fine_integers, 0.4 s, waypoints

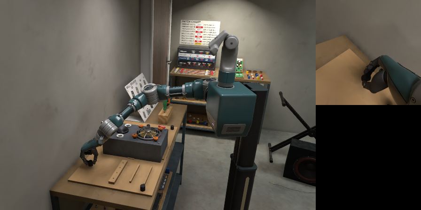R 711 -63 48, 0 0 -100, 99 -14 0, 20, tips 15 25 124, 24 59 126, 6 63 126, -10 40 66, -22 39 59. Base. Camera 469 1100 836, -9 -92 -37, -100 8 2
71055,-6328,4758,-23740,-20568,-14,2046,1457,2538,12448,2401,5900,12570,641,6269,12557,-984,4036,6593,-2171,3937,5947,0,0,0

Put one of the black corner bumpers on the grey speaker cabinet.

71055,-6328,5958,-23684,-20613,-5,201,1637,3899,12214,2262,5537,12358,561,5550,12339,-981,4033,6126,-2071,3937,5647,-4,-38,4
